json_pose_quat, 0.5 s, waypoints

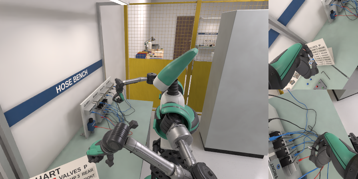R 500 -289 223, 63 14 -76, -59 -54 -59, 0, tips 18 36 105, 19 57 107, 6 45 63, -10 42 56, -22 42 51. L 290 480 381, 0 0 -100, -90 43 0, 10, tips 18 -29 106, 18 -65 107, 6 -43 74, -10 -40 65, -21 -39 59. Base. Camera 85 887 886, 18 -90 -40, -98 -19 -1
{"right": {"position": [0.500, -0.289, 0.223], "rotation": [0.220, -0.837, 0.424, -0.267], "gripper": 0.000, "thumb": [0.018, 0.036, 0.105], "index": [0.019, 0.057, 0.107], "middle": [0.006, 0.045, 0.063], "ring": [-0.010, 0.042, 0.056], "little": [-0.022, 0.042, 0.051]}, "left": {"position": [0.290, 0.480, 0.381], "rotation": [0.001, -0.536, 0.844, -0.002], "gripper": 0.010, "thumb": [0.018, -0.029, 0.106], "index": [0.018, -0.065, 0.107], "middle": [0.006, -0.043, 0.074], "ring": [-0.010, -0.040, 0.065], "little": [-0.021, -0.039, 0.059]}, "base": [0.000, 0.000, 0.000]}

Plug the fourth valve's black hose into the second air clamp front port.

{"right": {"position": [0.558, -0.283, 0.229], "rotation": [0.174, -0.931, 0.188, -0.259], "thumb": [0.020, 0.054, 0.095], "index": [0.023, 0.039, 0.095], "middle": [0.006, 0.045, 0.062], "ring": [-0.011, 0.041, 0.057]}, "left": {"thumb": [0.017, -0.028, 0.106], "index": [0.017, -0.066, 0.107]}}
